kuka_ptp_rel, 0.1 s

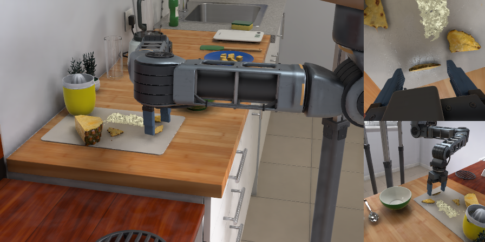R joints 33 92 96 91 88 83 113, 457 -569 31, 0 0 -100, -84 -54 0, 85. Torso joints 318. Camera 1098 613 648, -47 -78 -41, -85 52 0

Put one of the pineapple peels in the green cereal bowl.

PTP_REL {A1 0.05, A2 -0.24, A3 0.22, A4 -0.07, A5 0.24, A6 -0.21, A7 0.00}
